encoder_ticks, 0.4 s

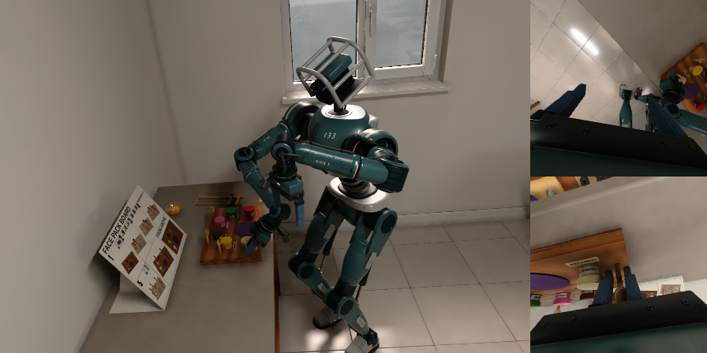R joints 78 -3 -106 82 -134 95 -57, 490 24 51, 54 -33 -77, 52 85 0, 20. L joints 116 52 -93 89 106 -108 39, 469 299 351, 0 0 -100, 0 -100 0, 110. Torso joints 376. Base. Camera 990 1153 1017, -42 -78 -47, -85 51 -9
2932,2013,843,2983,521,3130,1403,20,3370,2640,989,3055,3255,820,2487,110,376,0,0,2048

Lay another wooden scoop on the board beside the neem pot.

2939,2009,850,3000,529,3149,1411,20,3370,2641,990,3056,3255,820,2487,110,376,0,0,2048
